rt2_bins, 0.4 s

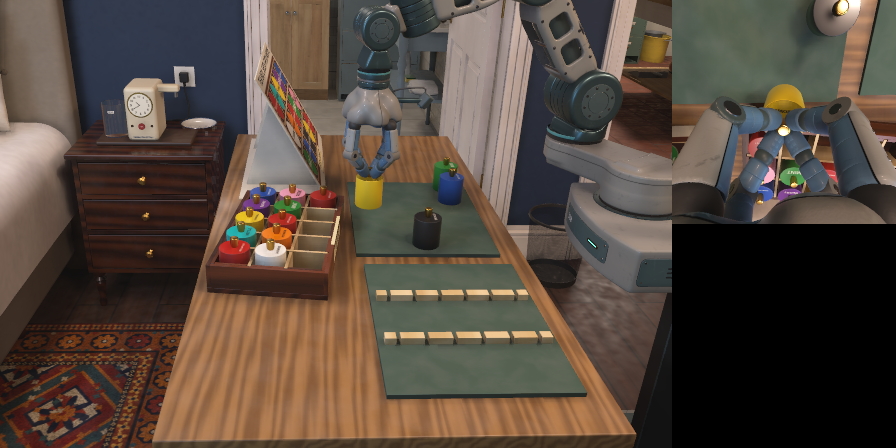R 557 -73 138, 0 0 -100, 73 69 0, 9, tips 0 -16 155, 15 0 154, 0 12 153, -13 0 154. Base. Camera 683 1111 585, -5 -90 -43, -100 4 2

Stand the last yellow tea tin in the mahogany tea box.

0 178 145 130 125 127 109 255 128 128 128 128 128 127 128 128 128 128 128 128 128 128 128
